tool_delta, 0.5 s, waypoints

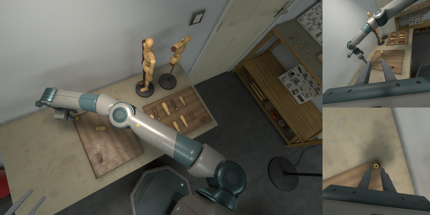R -375 951 283, 0 100 0, 4 0 100, 33. L -344 685 -96, 35 45 82, 82 28 -50, 38. Base. Camera 1028, 13 93 35, 99 -14 0

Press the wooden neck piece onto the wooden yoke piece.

R503500531500500499500 L500500500500500500500 B500500500
